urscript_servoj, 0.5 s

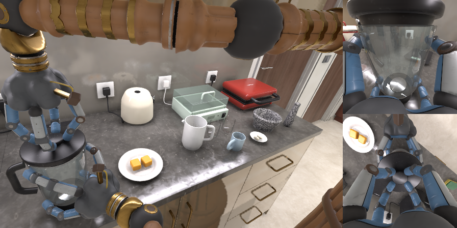R joints -45 89 91 34 89 88 157, 829 166 248, 0 -1 -100, 83 56 -1, 44, tips 0 -30 178, 31 -1 178, 1 33 178, -32 -1 178. L joints 56 54 -118 95 -60 -47 -109, 827 161 106, 98 -20 -1, -14 -69 71, 170, tips 0 98 180, 109 -3 177, 3 -91 180, -81 -1 179. Torso joints 454. Camera 469 465 583, 18 -83 -53, -96 -27 10
servoj([-0.7895, 1.5568, 1.5908, 0.6013, 1.5545, 1.5444, 2.7376]) # right
rq_move(198) # right
set_thumb([0.000, -0.030, 0.178]) # right
set_index([0.031, -0.001, 0.178]) # right
set_middle([0.001, 0.033, 0.178]) # right
set_ring([-0.032, -0.001, 0.178]) # right
servoj([0.9851, 0.9385, -2.0610, 1.6629, -1.0440, -0.8166, -1.8953]) # left
rq_move(33) # left
set_thumb([0.000, 0.098, 0.180]) # left
set_index([0.109, -0.003, 0.177]) # left
set_middle([0.003, -0.091, 0.180]) # left
set_ring([-0.081, -0.001, 0.179]) # left
set_torso([0.454])

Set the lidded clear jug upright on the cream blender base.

servoj([-0.7917, 1.5405, 1.5965, 0.6061, 1.5596, 1.5273, 2.7346]) # right
rq_move(218) # right
set_thumb([0.000, -0.008, 0.166]) # right
set_index([-0.001, 0.000, 0.159]) # right
set_middle([0.000, -0.001, 0.160]) # right
set_ring([0.000, 0.000, 0.160]) # right
servoj([0.9838, 0.9389, -2.0609, 1.6609, -1.0451, -0.8167, -1.8966]) # left
rq_move(53) # left
set_thumb([0.000, 0.074, 0.183]) # left
set_index([0.087, 0.016, 0.181]) # left
set_middle([-0.017, -0.050, 0.177]) # left
set_ring([-0.044, -0.018, 0.173]) # left
